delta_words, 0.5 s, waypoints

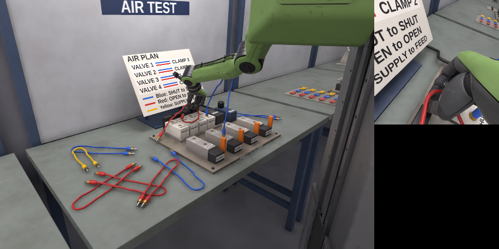R 27 406 1172, -24 95 21, 65 0 76, 0, tips 20 32 123, 20 60 124, 6 33 91, -9 32 92. Base. Camera 1361, 0 39 92, 100 0 0

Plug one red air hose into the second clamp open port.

R left 1 down 1 near 1 tipaway 0 open 35t499471501i502512500m500500500r500500500 B500500500
